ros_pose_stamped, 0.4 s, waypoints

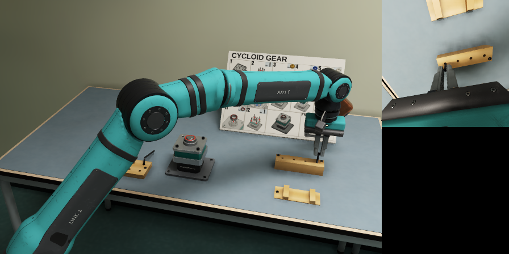R 577 -792 77, 0 0 -100, 10 99 0, 9. Camera -499 -557 749, 86 14 -49, 15 -99 -1
pose: {position: {x: 0.5772, y: -0.7918, z: 0.0771}, orientation: {x: 0.052, y: 0.999, z: 0.002, w: 0.001}}
gripper: {position: 0.0086}

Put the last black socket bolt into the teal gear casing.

pose: {position: {x: 0.5728, y: -0.7664, z: 0.1354}, orientation: {x: 0.052, y: 0.999, z: 0.002, w: 0.001}}
gripper: {position: 0.0000}
